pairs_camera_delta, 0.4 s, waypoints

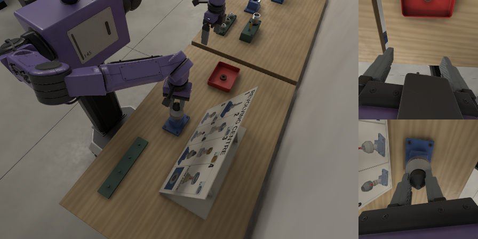R -9 -54 819, -3 52 86, -98 -19 9, 29. L 142 -378 950, -3 52 85, -60 68 -43, 94. Base. Camera 809, 3 -52 -85

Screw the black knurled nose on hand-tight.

R: position x=+0 y=+0 z=+0 rotation rx=-1.7 ry=+30.0 rz=+49.3 grip=-29 | L: position x=+1 y=+0 z=+0 | base forward=+0 left=+0 turn_left=+0.0
